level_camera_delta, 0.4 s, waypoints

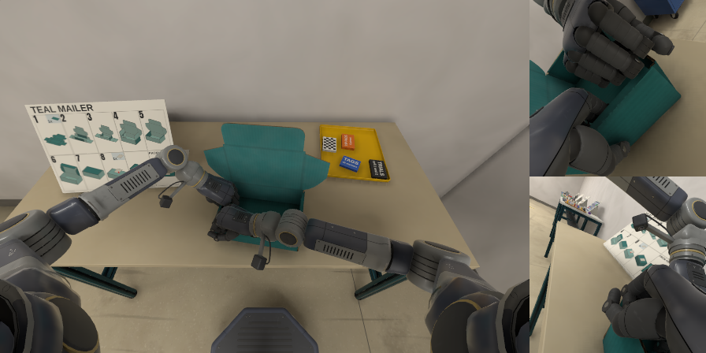R -138 587 250, -53 85 1, -77 -49 40, 0, tips 35 65 102, 21 42 63, 5 42 66, -10 38 59, -22 38 54. L -126 615 352, 10 99 11, -94 6 34, 3, tips 16 -39 122, 22 -58 125, 4 -56 125, -13 -54 122, -28 -54 109. Base. Head 0 52. Camera 1492, 0 79 62, 100 0 0

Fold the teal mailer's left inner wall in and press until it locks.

R500521499496499496500t500500500i500500500m501499496r500500499l500500500 L501501501500500500505t500503500i500498500m500498500r500497500l500497500 B500500500
